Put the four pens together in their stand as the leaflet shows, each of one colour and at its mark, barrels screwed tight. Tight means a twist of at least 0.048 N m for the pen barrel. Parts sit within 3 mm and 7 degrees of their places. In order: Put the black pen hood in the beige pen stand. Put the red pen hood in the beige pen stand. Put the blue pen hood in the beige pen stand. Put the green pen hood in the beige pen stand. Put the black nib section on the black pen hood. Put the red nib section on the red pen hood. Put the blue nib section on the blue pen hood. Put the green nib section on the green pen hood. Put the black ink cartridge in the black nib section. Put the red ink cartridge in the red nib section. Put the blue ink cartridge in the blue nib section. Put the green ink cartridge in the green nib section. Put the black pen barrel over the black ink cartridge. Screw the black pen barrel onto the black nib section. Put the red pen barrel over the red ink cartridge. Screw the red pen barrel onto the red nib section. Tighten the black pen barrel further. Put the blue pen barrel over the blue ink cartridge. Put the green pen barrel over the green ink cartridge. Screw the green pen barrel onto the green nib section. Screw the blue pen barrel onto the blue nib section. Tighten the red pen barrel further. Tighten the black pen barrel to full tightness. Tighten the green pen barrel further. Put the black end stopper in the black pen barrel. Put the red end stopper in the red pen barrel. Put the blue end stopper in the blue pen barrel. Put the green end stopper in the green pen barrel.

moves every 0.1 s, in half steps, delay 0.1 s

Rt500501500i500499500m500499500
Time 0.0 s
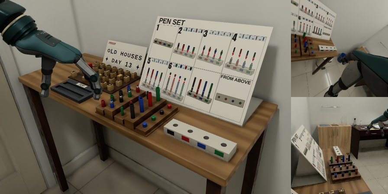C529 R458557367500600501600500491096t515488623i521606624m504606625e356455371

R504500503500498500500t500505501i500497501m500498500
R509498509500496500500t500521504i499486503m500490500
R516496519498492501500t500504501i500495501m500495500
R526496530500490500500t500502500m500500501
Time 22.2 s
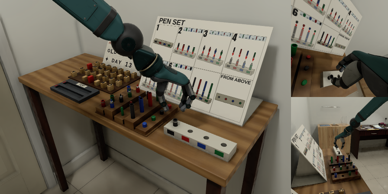C529 R516589400500600500599500516030t515524624i521570626m504569625e421480381

Rt500471501i496529500m502474463
Rt500471498i495527497m502481460
Rt500481497i496516496m501493473
Rm500499488
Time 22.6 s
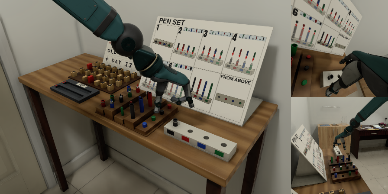C529 R516589400500600500599500516063t515494625i516602625m506542585e421480381

Rt500496499m500500495
Rm500501496
Rm500501496
R500496500t500508501i500494501m500501498
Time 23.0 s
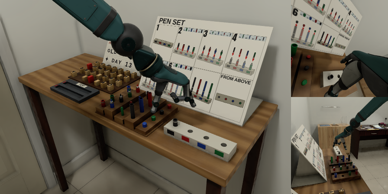C529 R516589400500600500599500516071t515488623i515604624m506543575e421480381

R496482502t500511501i500494501
R489470505500498500500t500515501i500489500
R472468516500496500500t500508500i500494499
R455476526500494500500t500511500i500495498
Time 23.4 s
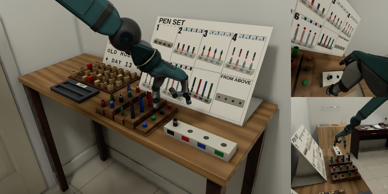C529 R513585401500600500598500517050t515502624i515590626m506544575e418477381

R440490536500492500500t500506500i500492499
R427498542500490500500t500513500i500489500
R419500548500488500500t500506500i500492500
R413498554499486503500t500505500i500496500m500500499
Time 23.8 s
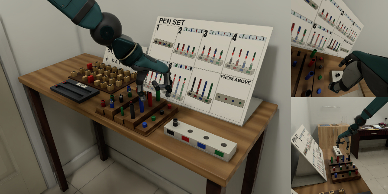C529 R501583408501600500597499523035t515512624i515581625m506544575e412472382

R413498554499484503500t500503500i500494500m500500499
R413496554500484500500t500509500i500490500m500499500
R413496554500484500500t500510500i500495500m500500501
R414496555501482502500t500504500i500495500
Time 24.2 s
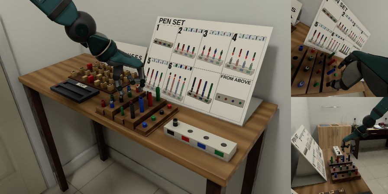C529 R483583418501600500594499534024t515519624i515573625m506543574e402466384

R415500555499482503500t500503500i500497500
R417508554499482503500t500504499i500493499m500500499
R423518548501482502500t500501500i500499500m500500499
R436530542501486502500t500504499i500496499
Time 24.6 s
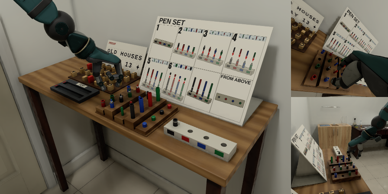C529 R466583428500600500589500546016t515524624i515568625m506543574e393463386

R455542531501490502500t500500501i500501500m500500501
R472546520501494502500
R486542511t500499500
R495534507500498500500
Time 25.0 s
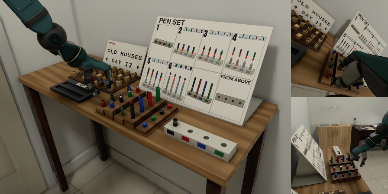C529 R458593433500600500586500552016t515525625i516569625m506543574e395465391

R499526503
R501516502
hold
hold
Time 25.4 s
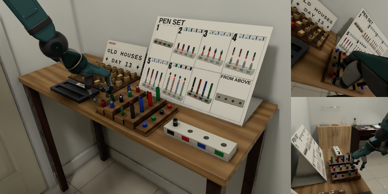C529 R458596434500600500585500552016t515525624i516569625m506543575e398467393

R500500500
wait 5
R500504500t500502500i500499500
R500510500t501508499i501493499m500500498
R500516500t500502500i500499500m500500499
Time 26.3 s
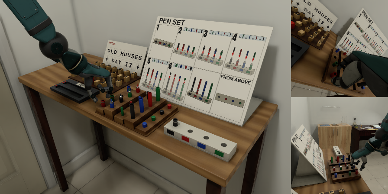C529 R458597434500600500585500552015t515526624i516568625m506543574e399467393

R500520500t501508498i501492498m500500498
R500518500t500501500i499500500m500500501
R500512500t500507498i500493498m500500499
R500506500t499499501i499501501m500500501
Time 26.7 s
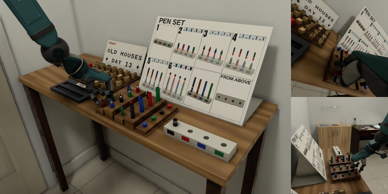C529 R458601434500600500585500552006t516532623i516563624m506543573e402469395

Rt499495501i499504501
hold
Rt500502501i500498501
Ri500497501
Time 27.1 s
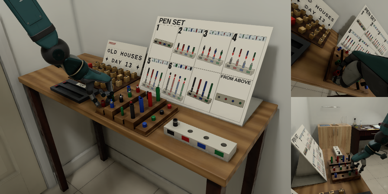C529 R458601434500600500585500552011t515529624i515566625m506543574e402469395

Rt500505500i500496500
Rt500505500i501494500
Rt500505500i501494500
Ri501494500
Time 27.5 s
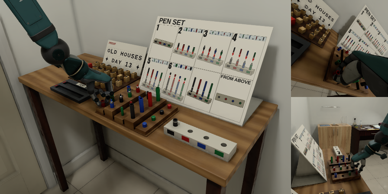C529 R458601434500600500585500552002t515534624i516560626m506543574e402469395

Rt500504498i500495498
Rt501511496i502488495m500500498
Rt502518493i503482492m500500497
Rt502519493i503482493m500500497
